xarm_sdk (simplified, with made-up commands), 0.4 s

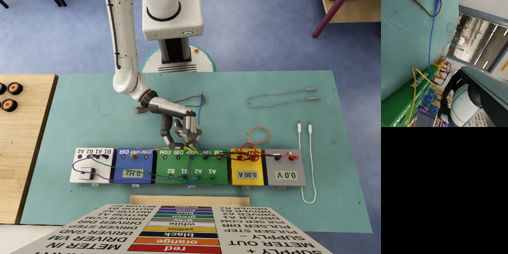R 792 64 124, 94 13 -31, -14 99 -1, 0, tips 25 54 154, 26 78 157, 9 64 89, -15 61 80, -31 59 72. Base. Camera 933 100 774, -32 -2 -95, 7 100 -5
arm.set_servo_cartesian([791.9, 64.3, 124.3, -177.4, 71.7, -169.6])
arm.set_gripper_position(0)
arm.move_thumb(24.6, 53.8, 154.3)
arm.move_index(26.5, 78.0, 156.5)
arm.move_middle(9.4, 63.9, 89.2)
arm.move_ring(-14.7, 60.8, 79.5)
arm.move_little(-31.3, 59.1, 72.3)
base.move(0.0, 0.0, 0.0)

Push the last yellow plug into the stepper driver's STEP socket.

arm.set_servo_cartesian([810.1, 80.1, 113.0, -176.6, 72.7, -167.2])
arm.move_thumb(25.6, 62.8, 150.3)
arm.move_index(27.5, 70.0, 152.5)
arm.move_middle(9.4, 64.1, 89.9)
arm.move_ring(-14.2, 61.5, 79.9)
arm.move_little(-30.5, 59.1, 72.3)
base.move(0.0, 0.1, 0.0)
